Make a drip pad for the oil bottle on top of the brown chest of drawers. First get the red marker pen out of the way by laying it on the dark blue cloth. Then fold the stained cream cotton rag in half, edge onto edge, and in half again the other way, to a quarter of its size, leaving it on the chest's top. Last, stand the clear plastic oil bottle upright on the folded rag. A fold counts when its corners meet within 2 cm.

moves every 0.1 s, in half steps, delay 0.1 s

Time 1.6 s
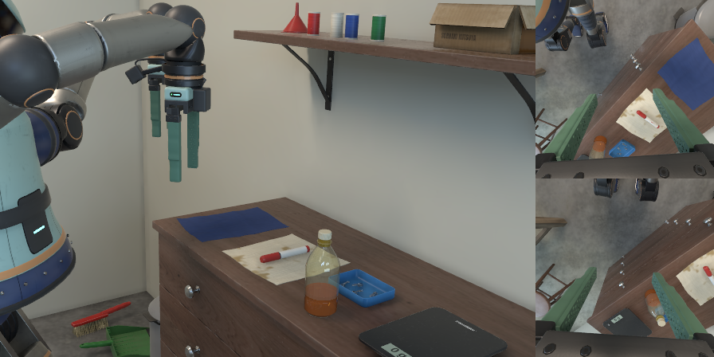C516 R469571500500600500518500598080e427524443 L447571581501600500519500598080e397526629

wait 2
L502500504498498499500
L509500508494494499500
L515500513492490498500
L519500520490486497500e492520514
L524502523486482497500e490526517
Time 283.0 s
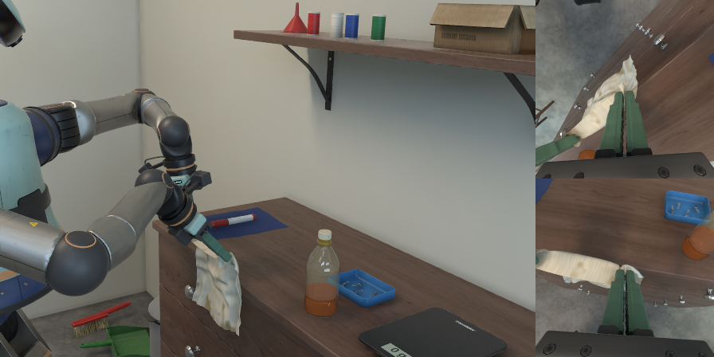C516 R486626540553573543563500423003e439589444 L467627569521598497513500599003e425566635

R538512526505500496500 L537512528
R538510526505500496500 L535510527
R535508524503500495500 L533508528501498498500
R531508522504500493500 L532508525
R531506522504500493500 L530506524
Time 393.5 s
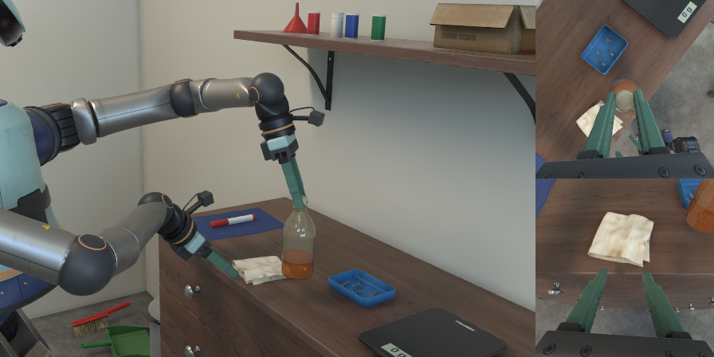C516 R486638554557569545552512416050e438595457 L520595543534594492476500403025e455554604

L453498579
L453500579e449504570
L455500576
L458502570
R500500500 L471516551
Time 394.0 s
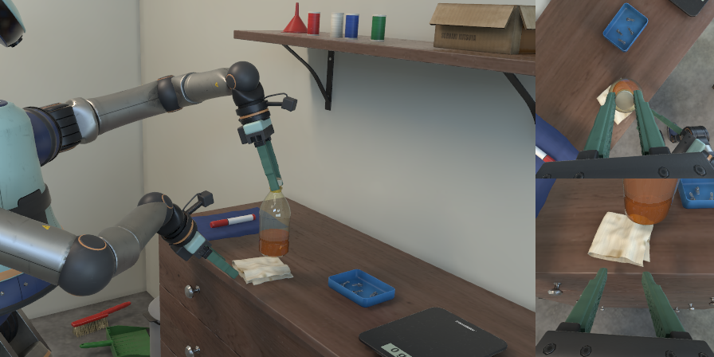C516 R486638554557569545552512416050e438595457 L509594562534594492476500403025e443556620

L485532526
L494536510
L499532502
L500528500
L500526500
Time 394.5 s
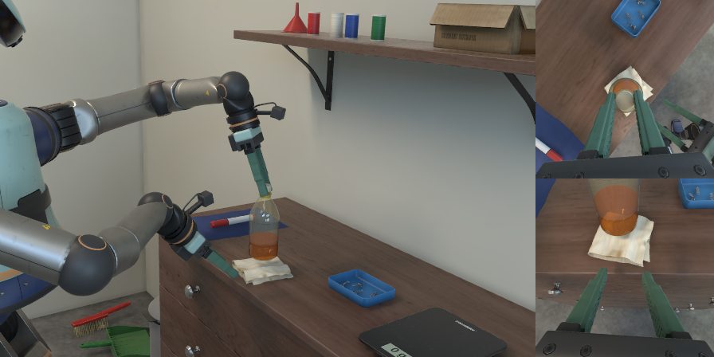C516 R486638554557569545552512416050e438595457 L505601569533594492476500403025e437560626

L500516500
hold
hold
L498502499
L500506500
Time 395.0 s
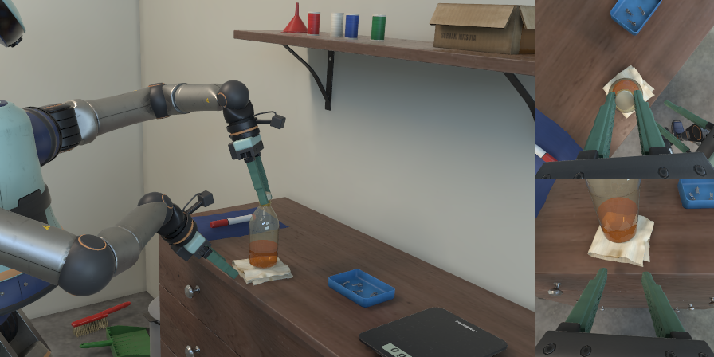C516 R486638554557569545552512415050e438595457 L505605569533594492476500403025e437561627

L500506500
L500506500
hold
L500504500
L500504500
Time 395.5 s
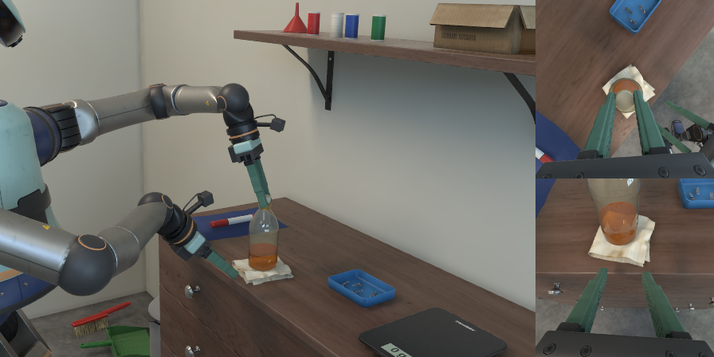C516 R486638554557569545552512415050e438595457 L505607569533594492475500403025e437562627

hold
hold
hold
L500500500
L500502500
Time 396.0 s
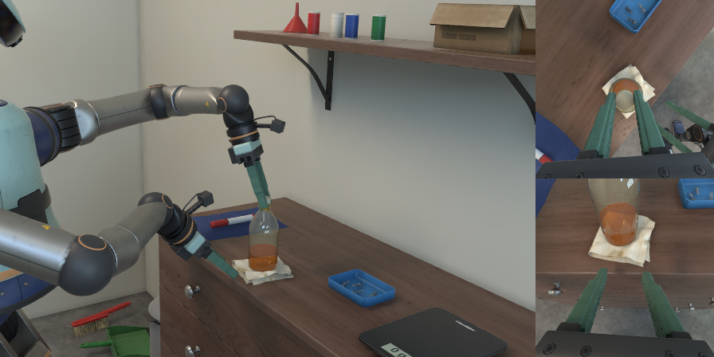C516 R486638554557569545552512415050e438595457 L505607569533594492475500403025e437562627

hold
hold
L500500500
hold
hold
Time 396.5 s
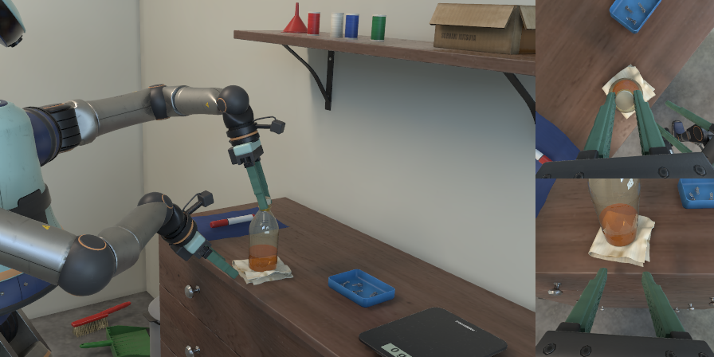C516 R486638554557569545552512415050e438595457 L505608569533594492475500403025e437562627

L500502500
hold
hold
hold
R499498493508500507464
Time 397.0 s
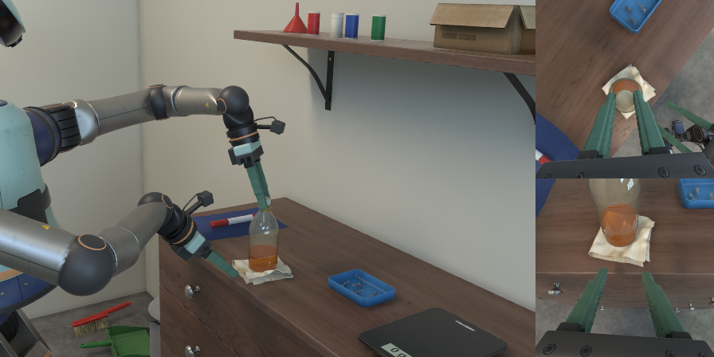C516 R486638554557569545552512415050e438595457 L505608569533594492475500403025e437562627

R499496486517500514500
R502494480524502518500 L500502500
R502494480526502519500
R502494480528500520500
R503496479528500520500
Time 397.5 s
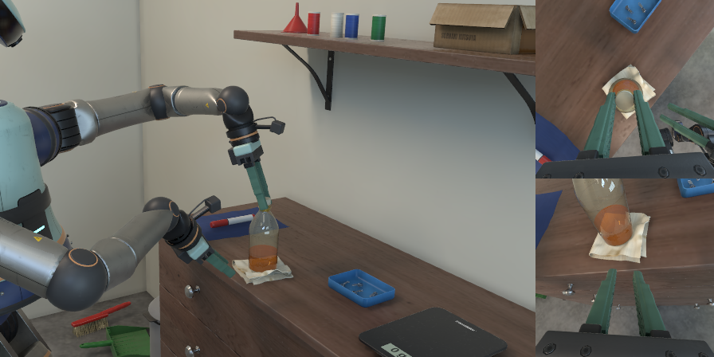C516 R486637550548567557548535419015e436599446 L505608569534594491475500403025e437562627

R505498480527500522500
R505500482525500521500
R509500484526502519500
R511502485528502520500
R512504486527500522500
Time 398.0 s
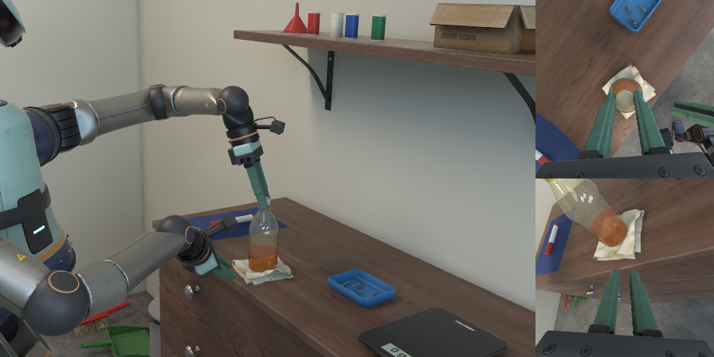C516 R487636545537560571539560430014e433602438 L505608569534594491475500403025e437562627

R515504486527500522500
R515506490528502520500
R518508489528502520500
R518508492526500519500
R517508494524500518500
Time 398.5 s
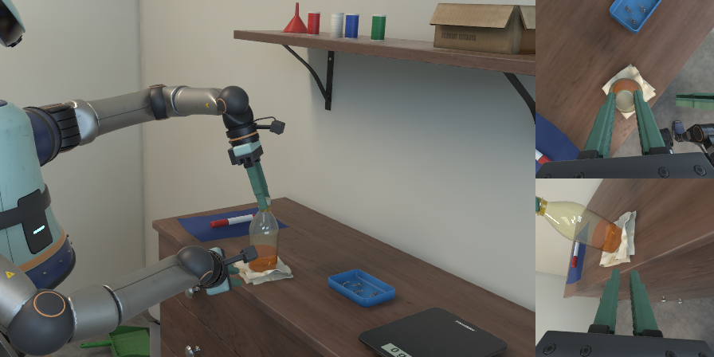C516 R491638541527546585524582448014e429608436 L505608569534594491475500403025e437562627

R514508496521500516500
R509506496515502513500
R505502498508502507500
R503500499
hold
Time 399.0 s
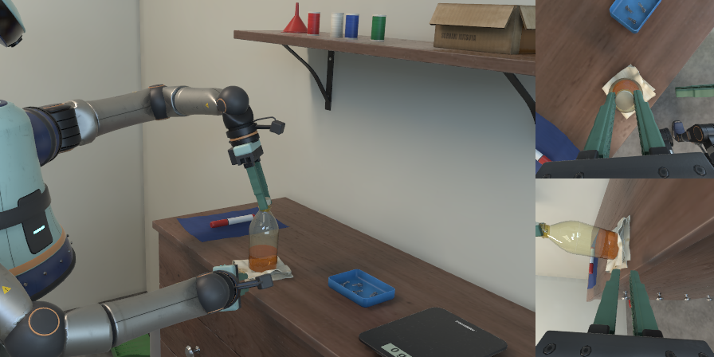C516 R495639540522534591512592463014e426614441 L505608569533594491475500403025e437562627

hold
hold
L500488500
L499478497
L497476489
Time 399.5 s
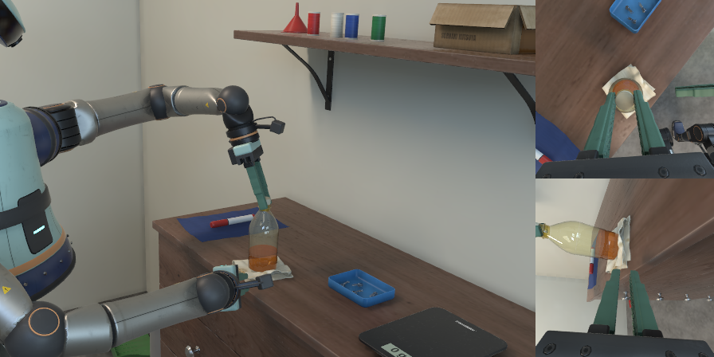C516 R495639540522534591512592463014e426614441 L505607569533594492476500403025e437562627

L493482480
L491488474
L491496474
L493498484
hold
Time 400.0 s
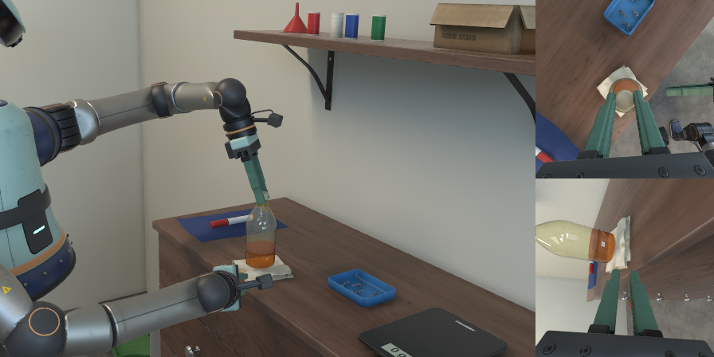C516 R495639540522534591512592463014e426614441 L503604564533594492476500403025e439560625

L500498500
hold
hold
L500504500
L500510500
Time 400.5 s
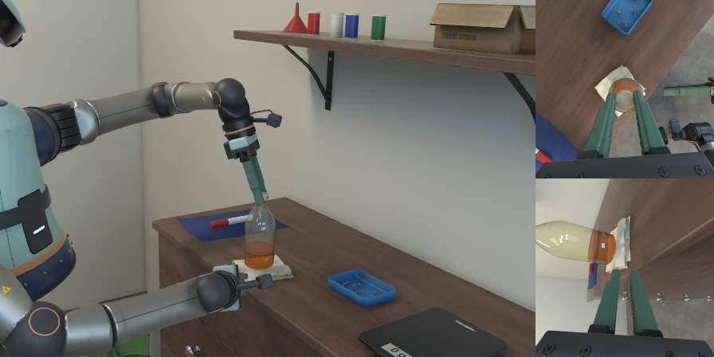C516 R495639540522534591512592463014e426614441 L503603564533594492476500403025e439560625

L500512500
L500510500
L500508500
L500508500
L500506500
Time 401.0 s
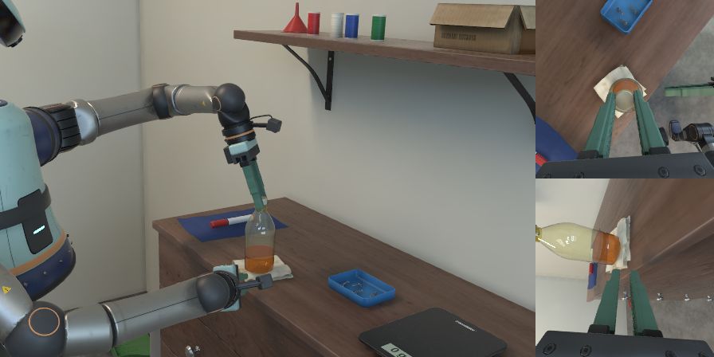C516 R495639540522534591512592463014e426614441 L503606563533594491475500403025e439561625

L500506500
hold
L499504502
hold
L500502500
